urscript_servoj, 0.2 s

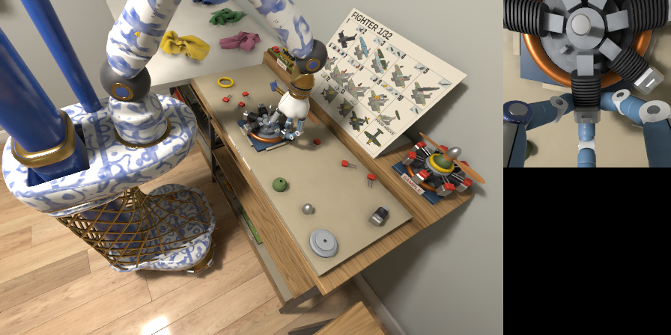R joints 21 26 -6 107 4 49 -11, 454 -188 921, -2 3 -100, 95 -31 -3, 21, tips 0 -20 145, 18 9 145, -13 7 145. Torso joints 518. Base. Camera 52 -597 1451, 35 49 -80, 88 -47 10
servoj([0.3728, 0.4575, -0.0993, 1.8602, 0.0763, 0.8563, -0.1973])
rq_move(217)
set_thumb([0.000, -0.020, 0.145])
set_index([0.018, 0.009, 0.145])
set_middle([-0.013, 0.007, 0.145])
set_torso([0.518])
set_base([0.000, 0.000, 0.0000])

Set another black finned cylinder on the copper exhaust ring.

servoj([0.3206, 0.4531, -0.1264, 1.8930, 0.0235, 0.7983, -0.1256])
rq_move(244)
set_thumb([0.001, -0.005, 0.138])
set_index([0.004, -0.007, 0.135])
set_middle([-0.009, 0.003, 0.142])
set_base([0.000, 0.000, 0.0003])
